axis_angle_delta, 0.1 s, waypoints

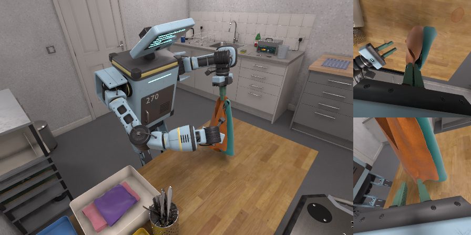R 477 31 1009, -43 66 -61, 90 38 -22, 27. L 450 150 1176, 18 -10 -98, 7 99 -8, 2. Base. Camera 930 -661 1651, -61 58 -54, 71 70 -4

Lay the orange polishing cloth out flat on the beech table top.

right position: 0.4 0.7 -1.6; rotation: 0.09 0.99 0.14 10.7
left rotation: 0.17 -0.11 -0.98 14.2; gripper: 0.0
base: 0.0 0.0 0.0
